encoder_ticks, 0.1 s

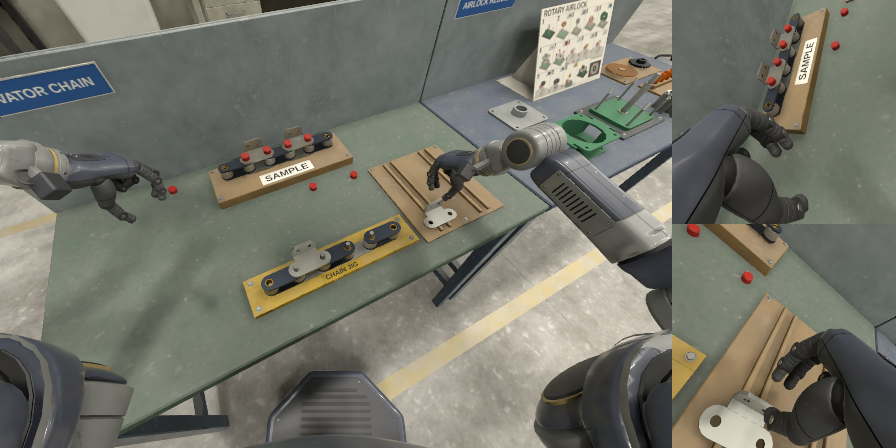R joints 61 72 -81 88 73 -60 -3, 560 -260 945, 0 0 -100, 89 46 0, 26, tips 15 26 125, 24 67 125, 6 68 125, -10 41 66, -21 39 59. L joints 92 88 -78 103 100 -66 -15, 433 368 1042, 0 0 -100, -90 43 0, 49, tips 15 -15 124, 24 -79 126, 6 -79 126, -10 -40 66, -21 -39 60. Torso joints 585. Base. Head 0 54. Camera 106 0 1436, 58 0 -81, 0 -100 0
2738,2863,1121,3049,2876,1361,2016,26,15,26,125,24,67,125,6,68,125,-10,41,66,-21,39,59,3092,3045,1156,3224,3184,1297,1875,49,15,-15,124,24,-79,126,6,-79,126,-10,-40,66,-21,-39,60,585,0,0,2048,2048,2666

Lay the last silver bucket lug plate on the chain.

2737,2854,1115,3047,2868,1367,2016,27,15,26,125,24,67,125,6,68,125,-10,41,66,-21,39,59,3092,3045,1156,3224,3184,1297,1875,49,15,-14,124,24,-79,126,6,-79,126,-10,-41,66,-21,-39,59,585,0,0,2048,2048,2666
